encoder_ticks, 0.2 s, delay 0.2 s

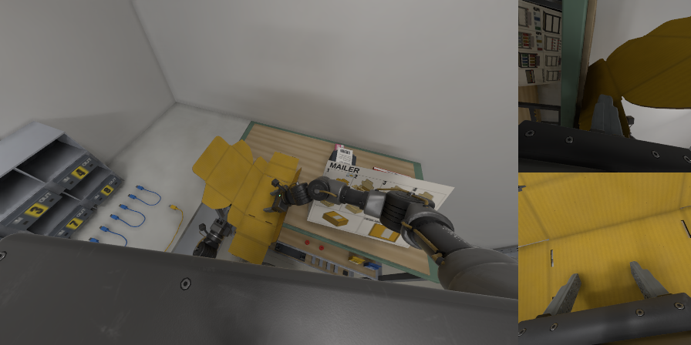R joints 47 20 -89 82 -33 -19 52, 467 0 27, 15 56 -82, 97 -26 0, 80. L joints 2 21 -78 61 68 26 -43, 405 165 42, 92 -38 13, -12 3 99, 0. Torso joints 903. Base. Head 7 56. Camera 118 8 787, 56 7 -83, 12 -99 0
2583,2279,1035,2977,1678,1837,2635,80,2073,2285,1166,2737,2821,2345,1562,0,903,0,0,2048,2126,2686

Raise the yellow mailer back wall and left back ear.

2579,2270,1029,2954,1678,1845,2627,80,2095,2310,1138,2747,2806,2392,1568,0,903,0,0,2048,2125,2684
